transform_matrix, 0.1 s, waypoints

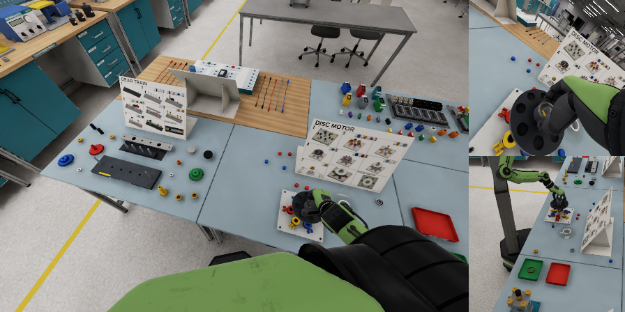R 300 -363 136, 0 0 -100, 89 -46 0, 34, tips 15 22 124, 24 71 125, 6 71 125, -10 42 56. Base. Head -10 56. Camera 120 -13 856, 55 -10 -83, -18 -98 0
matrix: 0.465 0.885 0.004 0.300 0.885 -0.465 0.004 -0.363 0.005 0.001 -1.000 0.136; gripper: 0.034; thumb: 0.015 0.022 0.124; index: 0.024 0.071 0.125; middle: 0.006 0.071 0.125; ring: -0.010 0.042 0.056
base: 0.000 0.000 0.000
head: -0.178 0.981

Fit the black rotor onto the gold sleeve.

matrix: 0.452 0.892 0.009 0.299 0.892 -0.452 -0.002 -0.360 0.002 0.009 -1.000 0.128; gripper: 0.020; thumb: 0.018 0.050 0.115; index: 0.022 0.056 0.121; middle: 0.006 0.058 0.121
base: 0.000 0.000 0.001
